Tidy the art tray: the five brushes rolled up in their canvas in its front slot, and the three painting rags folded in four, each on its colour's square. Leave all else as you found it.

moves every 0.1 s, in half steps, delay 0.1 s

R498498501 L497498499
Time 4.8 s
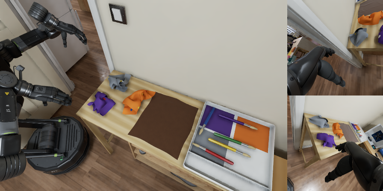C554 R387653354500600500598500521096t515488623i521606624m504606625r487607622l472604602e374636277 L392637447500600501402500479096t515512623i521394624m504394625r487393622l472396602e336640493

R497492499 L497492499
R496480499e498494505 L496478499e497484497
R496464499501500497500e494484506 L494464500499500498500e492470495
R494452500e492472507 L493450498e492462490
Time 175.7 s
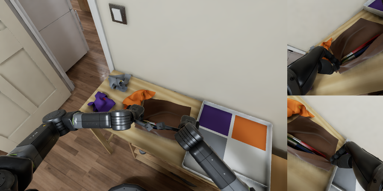C554 R538672322500600500536500593000t514540626i524546624m505549626r490543556l478541551e573634233 L487675338499600501465500406000t515462625i525452625m508451626r490457556l478458551e402647322

R506508521 L504504518499500498500
R505510519 L504504516
R507512519 L503504514
R506516517 L505506513
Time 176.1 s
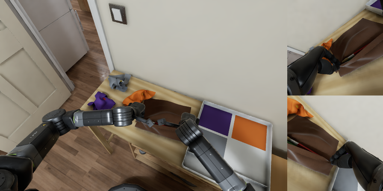C554 R539674326500600500536500593000t514540626i524546624m505549626r490543556l478541551e572634236 L488676342500600500465500406000t515462625i525452625m508451626r490457556l478458551e402646322

R505518513 L505508513
R502518512 L504510511
R504518511 L506510511
R504516511 L504512511
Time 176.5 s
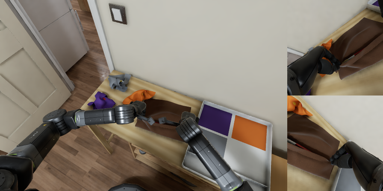C554 R540679330500600500536500593000t514540626i524546624m505549626r490543556l478541551e570636237 L489678345500600500465500406000t515462625i525452625m508451626r490457556l478458551e402646322

R502514510 L503510509
R501510508 L502508506
R501506504 L501504504
hold
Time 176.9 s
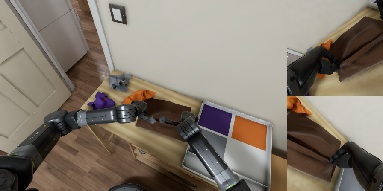C554 R541682332500600500536500593000t514540626i524546624m505549626r490543556l478541551e569637239 L490681347500600500465500406000t515462625i525452625m508451626r490457556l478458551e403647322

R499500498
hold
hold
hold
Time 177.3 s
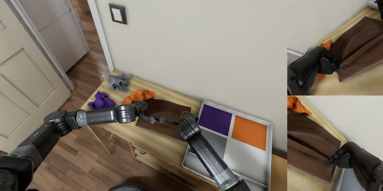C554 R541682332500600500536500593000t514540626i524546624m505549626r490543556l478541551e569637239 L490681347500600500465500406000t515462625i525452625m508451626r490457556l478458551e403647322

hold
hold
hold
hold
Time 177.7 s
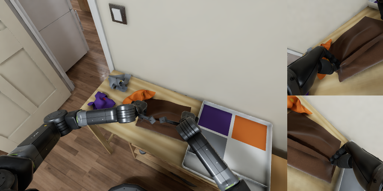C554 R541682332500600500536500593000t514540626i524546624m505549626r490543556l478541551e568637239 L490681347500600500465500406000t515462625i525452625m508451626r490457556l478458551e403647322

hold
R500502500 L501504502
R501506504 L502508506
R499508504 L501512508
R499508504502498499500 L501510508
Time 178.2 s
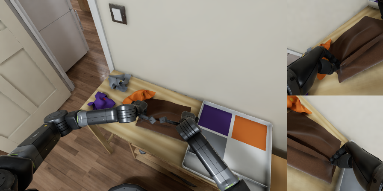C554 R541683333500600500536500593000t514540626i524546624m505549626r490543556l478541551e568638239 L491682348500600500465500406000t515462625i525452625m508451626r490457556l478458551e403647321

R501508504 L502510506
R501506502 L501510504
L501506502
hold
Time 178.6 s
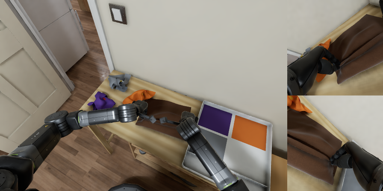C554 R542685334500600501535499594000t514540626i524546624m505549626r490543556l478541551e568639239 L491685349500600500465500406000t515462625i525452625m508451626r490457556l478458551e403648321

hold
L499498498t502478492i496509496m497509495
R500498500 Lt501481494i496508497m497508496
hold
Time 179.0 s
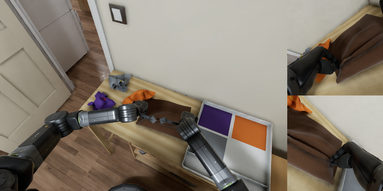C554 R541685334500600501535499594000t514540626i524546624m505549626r490543556l478541551e568639239 L491685350500600500465500406000t515462625i525452625m508450626r490457556l478458551e403648321

Lt501484495i497507498m499507497
Lt502487496m500506497
Rt503526490i496493497m500489494 Lt502488496i498506498m500505497
Rt503514495i499501500m501498497r500499502l500499501 Lt501495497i500498500m500498498r500502502l501501502
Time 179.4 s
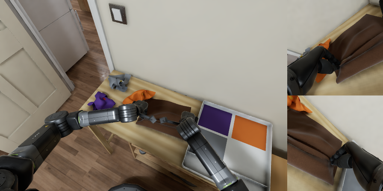C554 R542685334500600501535499594000t514540626i524546624m505549626r490543556l478541551e568639239 L491685350500600500465500406000t514462626i524452625m506450626r490457556l478458551e403648321

Rt502496498i501516503m501512499r500499504l501498505 Lt501507499i501487502m500487500r500501504l501501503
Rt501485499i501520501m501518500r500499506l501498508 Lt500513499i500485500m500482500r500502509l501502507
Rt501482499i500520500m500519500r500499505 Lt500515500i500481501m500483500l501502506
Rt500486500m500511500r500500502 Li499486499m500491500
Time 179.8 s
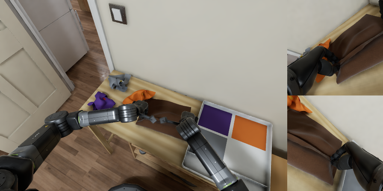C554 R542685334500600501535499594005t515537624i524557627m506559625r490541560l479539555e568639239 L491685350500600500465500406010t515466624i525442626m506439626r490459560l479460554e403648321

Rt500495500m500504500r500500502l500500502 Lt500504500i499494499m500497500r500500502l500500502
Ri500502500r500500502
Rm500499500 Li500501500l500500501
Rr500500502
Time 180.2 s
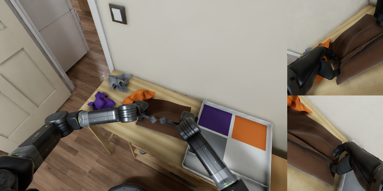C554 R542685334500600501535499594030t515524625i524569625m506570625r490541564l479539559e568639239 L491685350500600500465500406030t515476624i524431625m506431625r490459565l479461559e403648321

Ri500499500 L500496500
R499492503r500499501 L499492503501500502500
R499486504500502500500 L499486503
R500480506 L501480504
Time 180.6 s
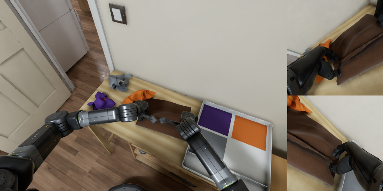C554 R542685334500600501535499594029t515524625i524569625m506569625r490541566l479539560e567638239 L491684350499600500465500406030t515476624i524431625m506431625r490459566l479461560e404648321

R502478506 L501478504
R502476506 L499478504
R501476504 L499478504
R502476506 L500476506
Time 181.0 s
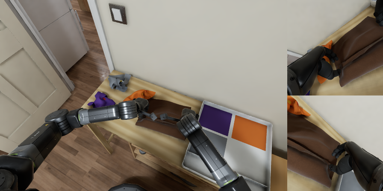C554 R542681336500600501536499593029t515524625i524569625m506569625r490540566l479539560e567637241 L491681351499600500465500406030t515476624i524431625m506431625r490459566l479461560e404646322

R502478506 L502476506
R502478506 L502478506e505484509
R501478504 L502480506
R501482502 L499486504
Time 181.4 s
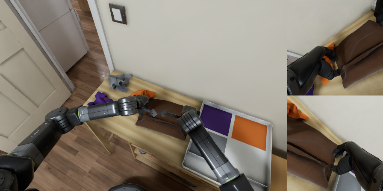C554 R543677337500600501536500593029t515524625i524569625m506569625r490540566l479539560e567635242 L492676353499600500465500406030t515476624i524431625m506431625r490459566l479461560e405644324

R500488500 L500490500
hold
hold
hold
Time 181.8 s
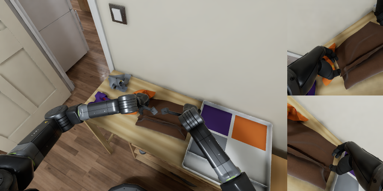C554 R543674338500600501536499593029t515524625i524569625m506569625r490540566l479539560e568634243 L492674353499600500465500406030t515476624i524431625m506431625r490459566l479461560e406642324

R502500512500496500500t500504500i500497500m500497500e497492510 L507502508500502500500t500496500i500503500m500504500
R507504525499492498500t500507498i499497499m500498499l500500499e493490517 L516504520500504500500t501494499i500502500m500503499
R514506538500490500500t500503500i500498500m500498500l501500500 L522504532502506499500t500498500m500502500
R516506545500488500500t500505499i500497500m500498500l500500499 L528506541502508499500t500496499i500502499m500502499
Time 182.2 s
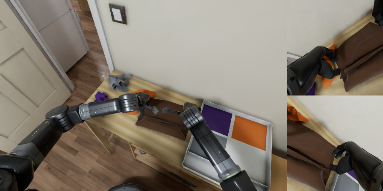C554 R544675341500600500533500594024t515527624i524566625m506567625r490540566l479539560e567632245 L494675355499600500463500407025t515473624i524433625m506433625r490459566l479461560e407642325

R517504547502486499500t501510498i500495499m500495499r500500498l500500498 L531504544501510497500t501490498i499505499m500505499r500500498l500500498
R515504548502486499500t500499500i500501500m500499500r500500501l500500501 L533504543501510497500t500499500i500501500m500501500r500501500l501500500
R517504547502486499500i500502500r500500501l500500501 L530504542502510499500t500495499i500503500m500503500r500500499l500500499
R517504547502488499500 L530504542502508499500t499506502i500498501m500497501r500500502l500500501
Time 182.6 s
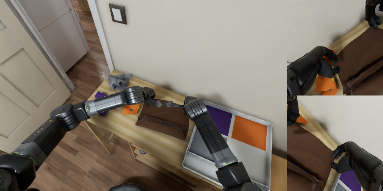C554 R547677351500600500523500597013t516535623i524563625m506563624r490540565l479539558e563631251 L501677365500600501457501410014t516466623i523436625m506437624r490460565l479461558e413641325

R516512543502488499500 L529510540501508497500r500500501l500500501
R512520538502490499500m500501500 L526516535501508497500t500505501
R506528523502494499500 L517528524m500499500
R502532510 L510536511
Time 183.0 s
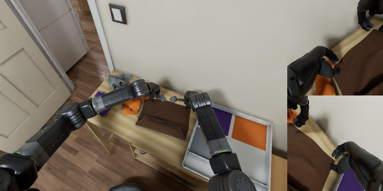C554 R551680361500600500514500599022t515529624i524566625m506565625r490540566l479539560e556630259 L507679374500600501451501413021t515471625i523435626m506434625r490460566l479461560e420639325

R501528502 L503534501
R500520500 L502522499
L499510498
L499502498
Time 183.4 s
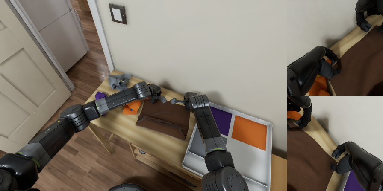C554 R551686363500600501513499599022t515528624i524566625m506566625r490540566l479539560e553632260 L509686376500600501451501413022t515472624i523434626m506434625r490460566l479461560e423641323

R499498498
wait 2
R499498496
R499500496 L499500498
hold
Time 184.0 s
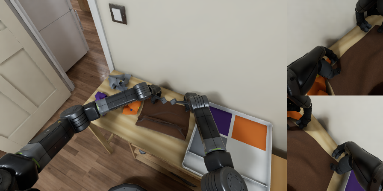C554 R551687363500600501513499599022t515528624i524566625m506566625r490540566l479539560e552632260 L509687376501600502451502413022t515472624i523434626m506434625r490460566l479461560e423641323

R499500498 L499502498
R499500498
R499500498 L497502497
hold
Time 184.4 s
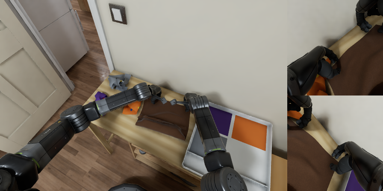C554 R551687363500600501513499599022t515529624i524566625m506566625r490540566l479539560e552633260 L509687376501600502451502413022t515472624i523434626m506434625r490460566l479461560e423641323

Rt500499500 Lt500501500
hold
R499500498 Li501500500
Rt500501500i500498500m500498500 Lt500499500i501503500m500502500
Rt500503500i500496500m500496500 Lt500496500i500505500m500505500
Rm500496500 Li500506500
Rt500504500i500496500m500496500 Lt500496500i500506500m500505500
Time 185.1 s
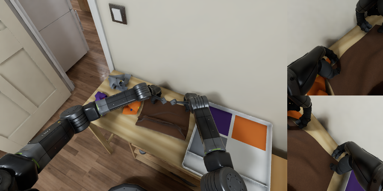C554 R551687363500600501514499599020t515529624i524564625m506564625r490540566l479539560e552633260 L509687376501600502451502413019t515471624i524437626m506436625r490460566l479461560e423641323

Ri500496500m500496500 Lt500496500i500506500m500505500
Rt500503500i500496500m500496500 Lt500496500i500506500m500505500
Rt500504500i500495500m500495500 Lt500496500i500506500m500505500
Ri500495500m500495500 Lt500496500i500507499m500505500
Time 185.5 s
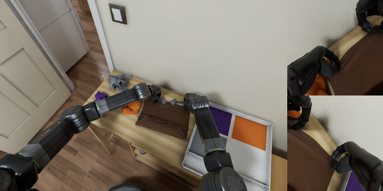C554 R551687363500600501514499599012t515532624i524559625m506559625r490540566l479539560e552633260 L509687376501600502451502413008t515467624i524443626m506442625r490460566l479461560e423641323

Rt500504500i500495500m500495500 L499500498t500495500i499507499m500505500
Rt500504500i500495500m500495500 Lt500495500i499506499m500505500
Rt500505500i500495500m500495500 Lt500494500i499505499m500505500
Rt500505500i500494500m500495500 Lt500494500m500505500
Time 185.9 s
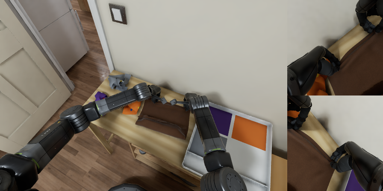C554 R551687363500600501513499599004t515534625i524554626m506554626r490540566l479539560e552633260 L509687376501600502451502413000t515463625i524450625m506448625r490460566l479461560e423641323

Rt500506500i500494499m500494500 Lt500493499
Rt500506500 Lt500491499
Rt500508499i499497499 Lt500492498i500501500m500503498
R499500498t500509499 Lt501485495i498505498m499507496r500500498l500500498
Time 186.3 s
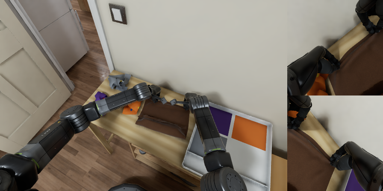C554 R551687363500600501513499599000t515538625i524548625m506549626r490540566l479539560e552633260 L509687376501600502451502413000t516461626i523453625m507451626r490460566l479461560e423641323

Lt501478491i497509496m498511494r500500497l501500497
Rt500511496i498495498m499494497r500500499l500500499 Lt501476489i496510495m498512493
Rt501519493i497492497m499491495r500500497l501500497 Lt502479491m500510495r500500497l501499497
Rt502524489i496489495m498488492 Lr500500497
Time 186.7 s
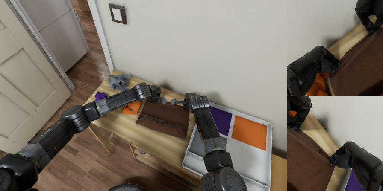C554 R551687363500600501513499599000t515540626i524548625m506549627r490540566l479539560e552632260 L509687376501600502451502413000t514455624i524453625m504456624r490460563l479461557e423641323

Rm498488493r500500497 L497500499i496512495l501500498
Rr500500497l501500497 Lr500500497l500500498
Rt502519492i495491496m498492496r500500497 Ll500500498
Rr500500497 Lr500499497l500500498
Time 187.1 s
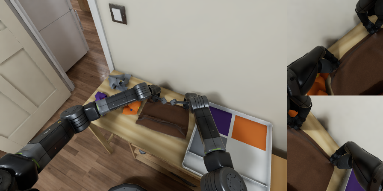C554 R551687363500600501513499599000t516544624i526547625m507545624r490540562l479539556e552633260 L509687376501600502451502413000t516455624i523450626m505456624r490460560l479461555e423641323

Rr500500497l500500498 Ll500499498
Rm501494496l500500498 Lr500499498
Ri496489495r500501498l500501498 Lr500499498
Lr500499499l500499499
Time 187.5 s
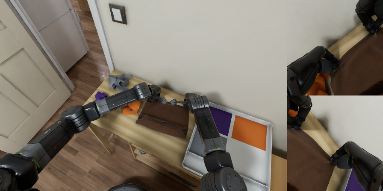C554 R551687363500600501513499599000t514547623i524548625m504543623r491540559l479539553e552633260 L509687376501600502451502413000t516455624i523450626m505456624r490459557l478460552e423641323

Rr499501498l500501499 Lr500499499
Rr499501499l500501499 Lr500498499l500499499
hold
R497494497t501514494i495491496m500496498r500502499l500501499 L497496497t501484493m500506497
R496484495t501513494m500497498 L496488495t501485494i498512495m500505497
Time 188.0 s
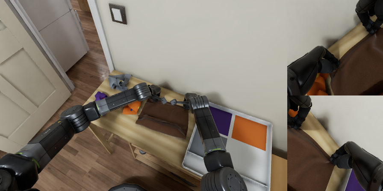C554 R551687363500600501514499599000t516547623i526548625m505542623r490541557l479541552e552633260 L509687376501600502451502413000t516455624i523450626m505456624r490457556l478458551e423641323

R497474492t500511495i496491496 L495478493498502501500t501486494i498511495
R497466491498500501500m499497498 L497466491t500486494m498504497
R496462489t499510496 L498460488t499487495i495509497
R495460485i495491497m499498499 L497460486
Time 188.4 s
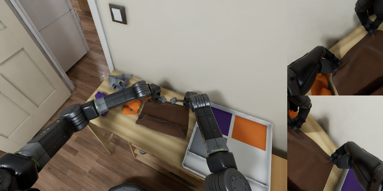C554 R551682362500600500513500599000t517547623i527549625m506542623r490542556l478541551e554631259 L508682374500600501450501413000t516455624i526451625m506456624r490457556l478458551e422640324

R493462481 L496462484499500503500t501488495m500503498
R490466478t499509496 L493466481
R491468476t498495501i498501500m501508502r500500502l500500502 L492468477t501489495
R490468474i498501500r500499505l501499504 L493468475
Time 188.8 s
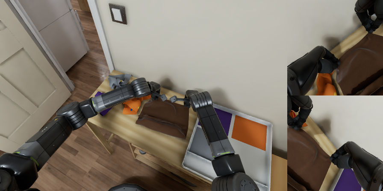C554 R549675358500600500514500599000t516547623i526549625m506542623r490542556l478541551e558630256 L507675371499600500450500413000t515454624i525451625m505456624r490457556l478458551e420638325

R490468474r500498506l501498506 L493468475t501489496
R492470473t499504499i497495498m500503501l501499504 L491470476
R492472471t500506498i497493498m500502501r499500500l500500501 L491474476
R489474470r500501497l500500498 L490476474
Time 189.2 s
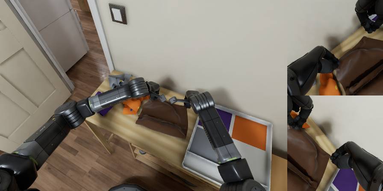C554 R548668352500600500514499599000t516548623i525552626m506544622r490541562l479540557e563629252 L506669366499600500450500413000t516454624i525451625m505456624r490457556l478458551e418637326

R487478469t500503499i498494498l500500498 L489476470
R488480466t499501500i498495498m500503502l500500498e517490483 L486478467
R486480467r500500501l500501500 L486482467
R488480466t500501500m501504502l500500501 L487482469e487496505
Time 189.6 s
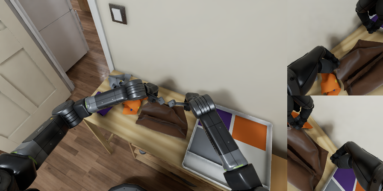C554 R546664345500600500514500599000t516547623i524551626m505544622r490541559l479540554e567627248 L503664360499600500450500413000t516454624i525451625m505456624r490457556l478458551e416637326

R488482466t500500499i499497499r500499502l501500502 L488482466e489496504
R486484467t500499500m501505502r500499502l501499502 L488482466e490498502
R485484465t499500500r500499502 L488486466
R485488463t499503499i499496498m500504502r500500501 L486490467
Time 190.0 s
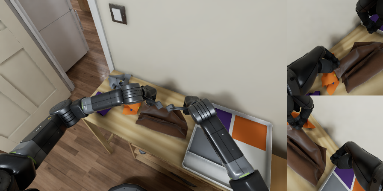C554 R543660338500600501514499599000t516547623i524551626m506544622r490540562l479540556e570627243 L501661353499600501450500413000t516454624i525451625m505456624r490457556l478458551e413637327

R487492464 L488490468
R488494468t500502499 L489490470
R490494474 L490492474
R491494482 L493494479
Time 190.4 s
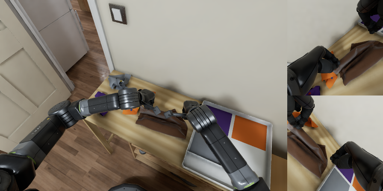C554 R540659331500600501514499599000t516547623i525551626m505544622r490541562l479539557e573627239 L499659346499600500450500413000t516454624i525451625m505456624r490457556l478458551e412637327

R494496489 L493496488
R498496494
hold
hold
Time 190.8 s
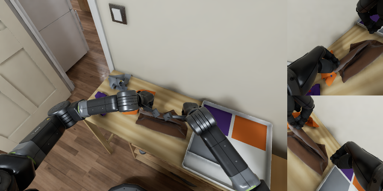C554 R540659329500600500514500599000t516547623i525551626m505544622r490541563l479539557e574627237 L498659344499600500450500413000t516454624i525451625m505456624r490457556l478458551e411638327

R497498499
hold
hold
R497498497
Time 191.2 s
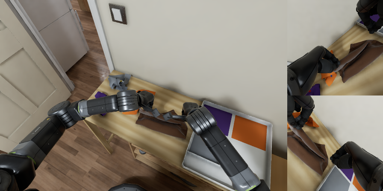C554 R540658329500600500514500599000t516547623i525551626m505544622r490541562l479539557e574627237 L498659344499600500450500413000t516454624i525451625m505456624r490457556l478458551e411638327

hold
hold
hold
hold
hold
hold
hold
Rr500500499
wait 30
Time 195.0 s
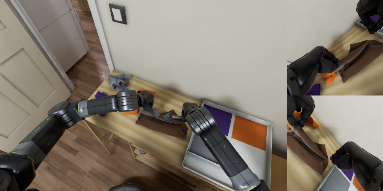C554 R539659329500600500513500599000t516547623i525551626m505544622r490540562l479539556e574627237 L498659344499600500450500413000t516454624i525451625m505456624r490457556l478458551e411638327

Rl500500499
hold
hold
hold
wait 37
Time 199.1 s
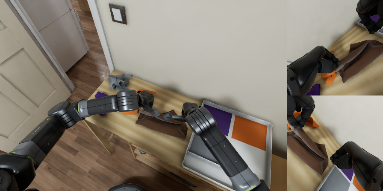C554 R539659329500600500513500599000t516547623i525551626m505544622r490540562l479539556e574627237 L498659344499600500450500413000t516454624i525451625m505456624r490457556l478458551e411638327

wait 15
Rl500501500
hold
hold
Rt500503499
Ri498496498
hold
Rt500502499
hold
Rt500503499m501503502r499501499
Rt500504499l500500499
hold
Rt499502500i499497499m500504502
Rt499500500m500505502r500500501l501499501
Ri499497499r500499502l501499502
Rr500499503
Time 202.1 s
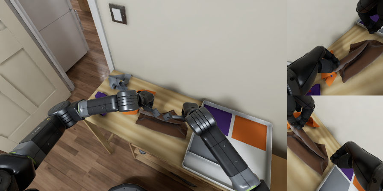C554 R539659329500600500513500599000t516547623i524551626m505544622r490541561l479540556e574627237 L498659344499600500450500413000t516454624i525451625m505456624r490457556l478458551e411638327

Rt500501499m501504502r500500502
Rt500502499i498496498m501503502r500501500
hold
Rt500503499r500500499l500500499
Rt499502499r500500499
Rm500504502
hold
Rt500503499
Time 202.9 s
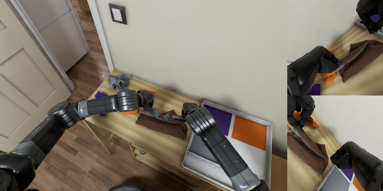C554 R539659329500600500513500599000t516546623i524551626m506544622r490541562l478539556e574627237 L498659344499600500450500413000t516454624i525451625m505456624r490457556l478458551e411638327

Rt500504499m500503502r500500499l500501499
hold
Rr500500499
Rt500502499m501504501
Ri499497499m501504502l501500500
Rr500500501l501500501
Rt500503499i499496498m500503502l501500500
Rr500501500
Rr500500499
hold
Rm501504502
Rt500502500r500500501
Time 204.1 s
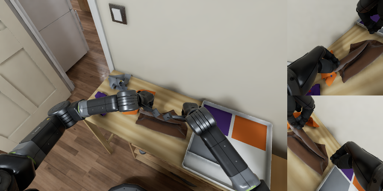C554 R539659329500600500513500599000t516547623i524551626m505544622r490541561l479540555e574627237 L498659344499600500450500413000t516454624i525451625m505456624r490457556l478458551e411638327

Rl500500501
Rt499501500i499497499
Rt499499500i499498499m500505502r500500501l500499502
Rt499498500i499498499r500499502
Rt499499500r500499502l500499502
Rt500502499i498496498m501503502r500500501
Rt500503499r500500499l500500499
Rr500501498l501501498
